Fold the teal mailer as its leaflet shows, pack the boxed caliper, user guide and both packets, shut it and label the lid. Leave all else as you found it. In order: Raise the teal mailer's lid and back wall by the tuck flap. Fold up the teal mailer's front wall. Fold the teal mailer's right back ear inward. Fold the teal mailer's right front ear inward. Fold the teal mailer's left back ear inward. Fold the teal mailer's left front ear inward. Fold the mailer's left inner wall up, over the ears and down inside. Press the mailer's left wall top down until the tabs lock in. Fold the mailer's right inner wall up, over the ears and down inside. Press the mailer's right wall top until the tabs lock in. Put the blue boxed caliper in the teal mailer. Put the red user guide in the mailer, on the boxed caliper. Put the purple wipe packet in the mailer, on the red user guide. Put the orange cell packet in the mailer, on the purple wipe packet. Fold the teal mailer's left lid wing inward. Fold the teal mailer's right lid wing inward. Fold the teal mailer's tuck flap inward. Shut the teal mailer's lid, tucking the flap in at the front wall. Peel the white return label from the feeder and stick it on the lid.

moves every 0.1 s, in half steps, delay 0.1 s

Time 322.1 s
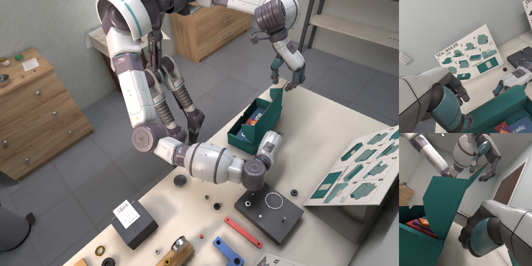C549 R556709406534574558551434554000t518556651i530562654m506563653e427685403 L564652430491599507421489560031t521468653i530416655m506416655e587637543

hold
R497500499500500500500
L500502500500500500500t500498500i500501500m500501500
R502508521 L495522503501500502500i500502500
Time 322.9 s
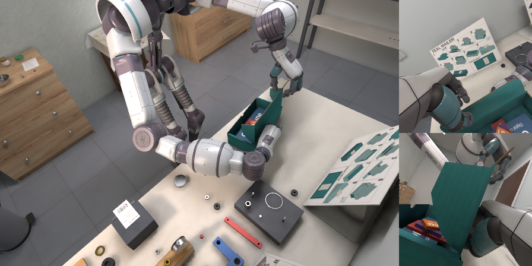C549 R557712416534574557551434555000t517556651i528562654m506563653e425689407 L562661431490599508421487560023t522463653i530420654m506419654e587640544

R498506517 Lt500499500i500502500m500503500
R501504518502500499500 L500504500t500498501i500503501m500504501
R501502518 Lm500505500
R500502513 L495500503494500492500t500496500i500505500m500505500
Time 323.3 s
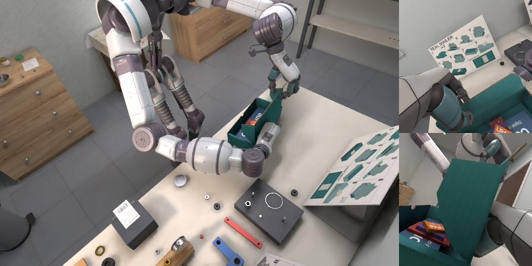C549 R557712419535574558551433554000t517556651i528562654m506563653e424691408 L561664431490599508421487560019t522461653i530423655m506422655e586642545

L490498507482500480500t500495500i500506500m500506500e505500522
R499500503e497496495 L487498509478500471500t500495500i500506500m500506500e504502529
L488500511477500469500t500496500i500506500m500506500e503506528
L489500508477500469500t499495500i500507500m500506500
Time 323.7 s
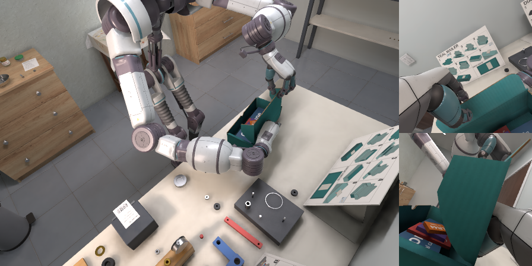C549 R557713421535574558551433554000t517556651i528562654m506563653e424691408 L560664432505600496421507561006t522456653i530429655m506429655e587643549

L489502508477500469500t499495500m500506499
L489502508477500469500t500496499i500504499m500502499
L489506508477500469500t502485494i500511495m500504497
L490508507477500469500t503475490i499517492m500507496e496516518
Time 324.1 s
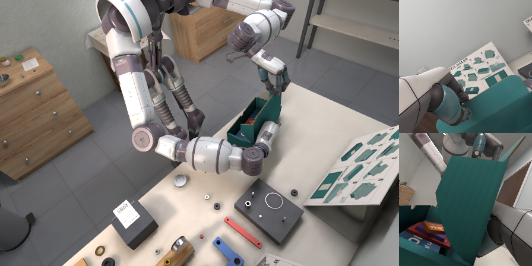C549 R557713421535574558551433554000t517556651i528562654m506563653e424691408 L558663433527594479426535557002t521455654i530432656m506433655e587645554

L489508506477500469500t503472488i499519491m501509495e495516516
L491510505476500468500i499517492e494520514
L494512506476500468500t504474489e493524513
L495512507476500468500m500510495e493524513
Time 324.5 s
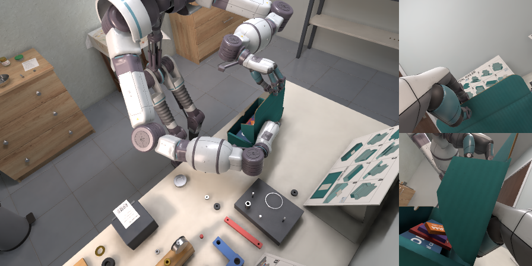C549 R557713421535574558551433554000t517556651i528562654m506563653e424691408 L557664434547580463437560549000t522452652i531434654m507432655e586649557

Rt507519492i501485493 L495512507477500469500e493522513
Rt507520491i501484492 L497514506477500469500e491522509
L497516506478498471500e490524507
L492516506480498475500e488524504
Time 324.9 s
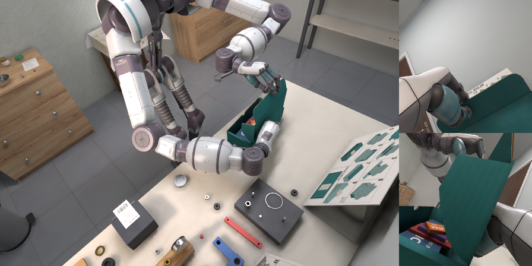C549 R557713421535574558551433554000t518556650i530562653m506563653e424691408 L556665435563561451452580537000t522452652i530434654m506432655e585654560

L492516506483498477500e489520501
Ri498485493 L492518506485498481500e491520500
L490520507489500483500
L493516504494500489500
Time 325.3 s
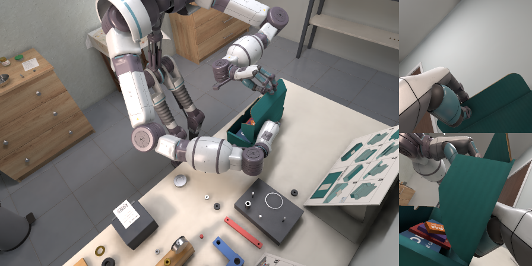C549 R557713421535574558551433554000t517556650i529562654m506563654e424691408 L553667437571544445465590526000t521451652i530433654m506432655e582658560

Ri501484493 L500512500t504477490i499518492m501512494
hold
hold
L504508495500498500500
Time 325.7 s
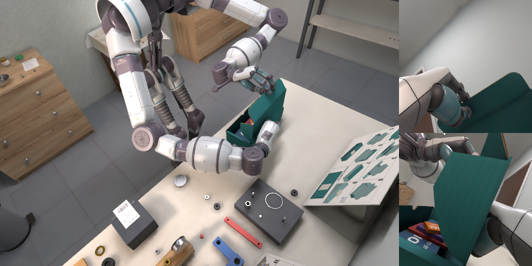C549 R557712421535574558551433554000t519557650i533560653m506563654e424691408 L552667438572541444468591525000t522451652i532433654m506432655e582659561

Ri495487494
hold
R503502501
R511500503t506519492i498484493
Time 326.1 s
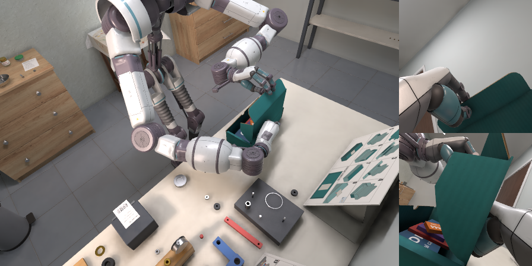C549 R557713421535574558551433554000t518557650i530562654m506564654e424691408 L552667438572540444468591524000t522451652i532434654m506432655e582660560

R518500517500506500500
R523500531500512500500
R517500527500512500500i502483492 L502512499502502499500
R508500514 L500516500499508498500
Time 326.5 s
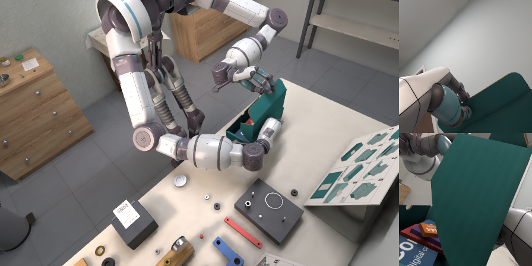C549 R561713425538574556554433552000t516556650i527563654m506564654e424692410 L553667438572540444468591524000t522451652i532434654m506432655e582660560

L500520500499510498500
R501500502 L500524500499508498500t504478491i496519492
L500528500
L500530500502502499500
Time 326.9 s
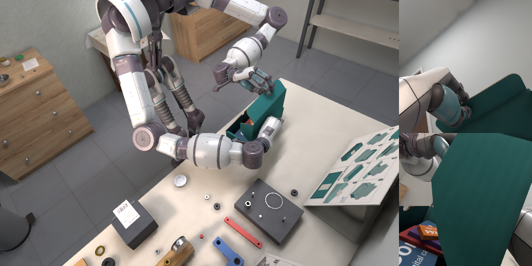C549 R561713426538574556554433551000t517556650i528562654m506564654e423693411 L551669439569538439471592525000t522450651i529433654m506432654e582659564

L502528499e498504501
L504528498500500500500e499504498
L505528497
L505528497
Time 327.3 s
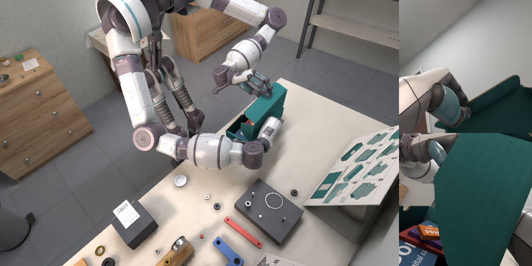C549 R561713426538574556554433551000t517556650i528562654m506564654e424693411 L550673439569537438472593524000t521451652i526434654m506433654e582660565

R501500502 L505522497t506476491i502517493
hold
hold
hold
